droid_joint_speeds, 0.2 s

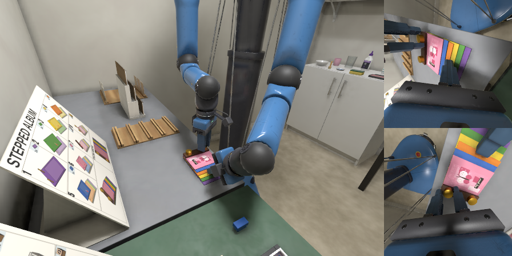R joints -44 -3 98 0 -95 133, 325 18 42, 0 0 -100, 100 2 0, 28. L joints 2 11 66 38 -101 -32, 409 96 22, -34 -61 -72, 36 62 -70, 0. Torso joints 732. Base. Camera 858 277 458, -75 -44 -50, -52 86 2

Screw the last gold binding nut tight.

[0.01, 0.02, -0.03, 0.01, -0.02, -2.22, 0.70, 0.00, 0.00, 0.00, 0.00, 0.00, 0.00, 1.00, 0.000, 0.000, 0.000, 0.00]
